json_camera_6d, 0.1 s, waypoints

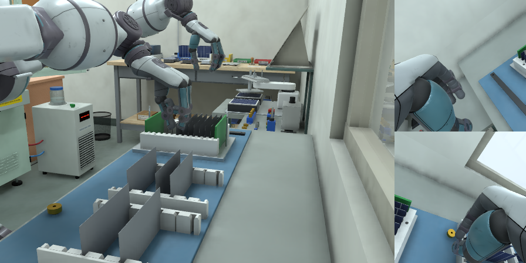R -53 -24 879, 10 96 25, 88 3 -48, 0, tips 22 46 153, 24 71 155, 9 54 93. L 28 -243 1325, -2 96 27, -94 -11 32, 41, tips 22 -27 153, 30 -89 155, 6 -88 155. Base. Camera 351, 2 -96 -27
{"right": {"position": [-0.053, -0.024, 0.879], "rotation": [0.473, -0.265, 0.841, 0.876, 0.035, -0.481], "gripper": 0.000, "thumb": [0.022, 0.046, 0.153], "index": [0.024, 0.071, 0.155], "middle": [0.009, 0.054, 0.093]}, "left": {"position": [0.028, -0.243, 1.325], "rotation": [-0.343, 0.249, -0.906, -0.939, -0.114, 0.324], "gripper": 0.041, "thumb": [0.022, -0.027, 0.153], "index": [0.030, -0.089, 0.155], "middle": [0.006, -0.088, 0.155]}, "base": [0.000, 0.000, 0.000]}

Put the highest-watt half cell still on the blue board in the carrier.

{"right": {"position": [-0.063, 0.018, 0.766], "rotation": [0.487, -0.292, 0.823, 0.865, 0.032, -0.500], "gripper": 0.001, "thumb": [0.022, 0.044, 0.153], "index": [0.024, 0.071, 0.155], "middle": [0.009, 0.054, 0.093]}, "left": {"position": [0.027, -0.244, 1.326], "rotation": [-0.342, 0.250, -0.906, -0.939, -0.114, 0.324], "gripper": 0.041, "thumb": [0.022, -0.027, 0.153], "index": [0.030, -0.089, 0.155], "middle": [0.006, -0.089, 0.155]}, "base": [0.001, 0.000, 0.000]}
